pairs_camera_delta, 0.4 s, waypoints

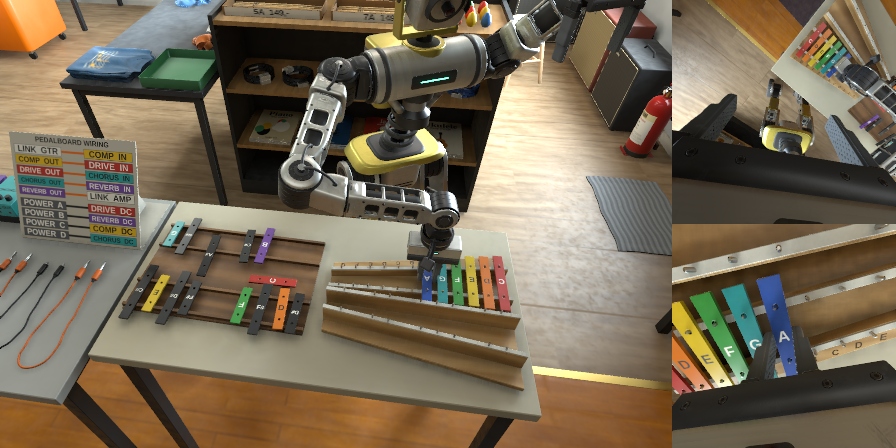R 214 121 1015, 1 71 70, -99 -10 11, 21. L 437 -304 754, 0 71 70, -94 24 -24, 110. Base. Camera 852, 0 -71 -70

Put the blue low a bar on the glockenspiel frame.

R: grip=+14 | L: position x=+0 y=+0 z=+0 | base forward=+0 left=+0 turn_left=+0.0
